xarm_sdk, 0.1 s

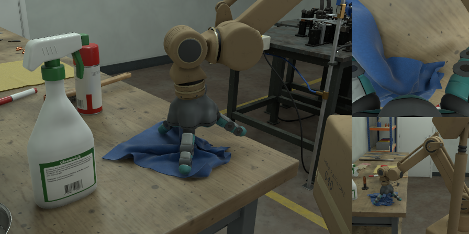R 537 164 909, -14 -5 -99, -76 65 7, 133, tips 0 -102 103, 88 51 104, -89 51 102. Camera 529 867 1273, 7 -92 -39, -100 -9 2
arm.set_servo_cartesian([537.4, 164.5, 908.9, 175.7, -7.6, -129.8])
arm.set_gripper_position(850)
arm.move_thumb(0.0, -102.4, 102.8)
arm.move_index(87.9, 50.7, 103.9)
arm.move_middle(-88.9, 51.4, 102.4)

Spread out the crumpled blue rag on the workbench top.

arm.set_servo_cartesian([537.6, 164.6, 909.5, 175.6, -7.7, -129.8])
arm.set_gripper_position(849)
arm.move_thumb(0.0, -100.4, 104.8)
arm.move_index(87.9, 50.7, 102.9)
arm.move_middle(-87.9, 51.4, 103.4)
